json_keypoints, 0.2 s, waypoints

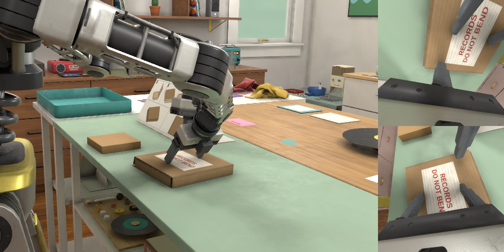R 433 143 46, -14 64 -75, 98 22 0, 90. L 475 242 58, -16 -8 -98, -96 -23 18, 0. Base. Camera 37 -927 402, 35 91 -23, 94 -35 2
{"right": {"points": [450.8, 65.7, 136.1, 380.0, 130.8, 45.9, 486.8, 154.9, 45.9]}, "left": {"points": [494.3, 252.2, 176.5, 465.4, 240.1, 60.2, 484.5, 244.8, 56.7]}, "base": [0.0, 0.0, 0.000]}

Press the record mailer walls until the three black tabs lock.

{"right": {"points": [448.8, 68.6, 120.7, 377.8, 131.9, 29.2, 484.7, 156.2, 28.8]}, "left": {"points": [541.4, 242.4, 165.3, 505.9, 232.8, 50.6, 525.3, 237.7, 46.1]}, "base": [0.0, 0.1, 0.000]}
